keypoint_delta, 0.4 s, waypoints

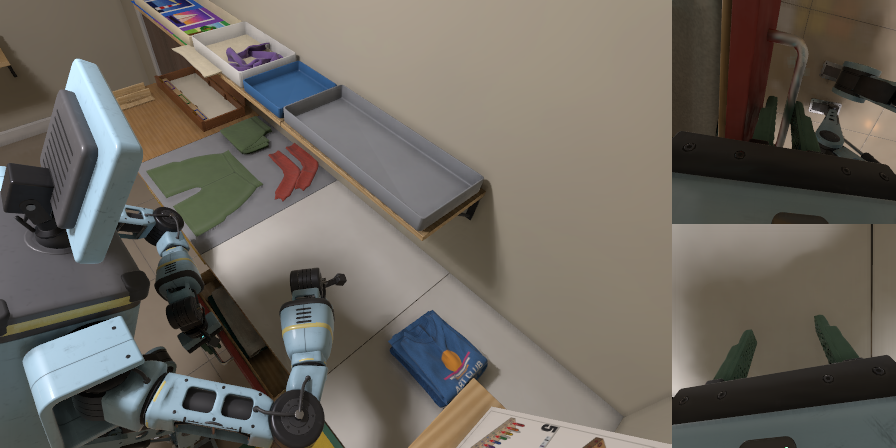R -19 977 529, 12 98 19, 65 7 -76, 70. L -334 1138 487, 18 98 -3, -76 12 -64, 17. Base. Camera 1831, 3 75 66, 100 -3 0

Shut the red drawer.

R500500500 L508501507511499508504497503 B500500500
